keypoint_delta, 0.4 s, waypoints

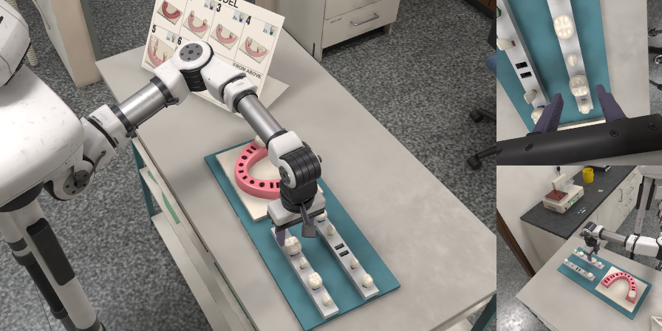R 85 1033 695, 0 100 1, -90 0 -43, 54. Base. Camera 1121, -1 76 65, 100 1 0

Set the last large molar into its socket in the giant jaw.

R500538500501499501501499501 B500500500
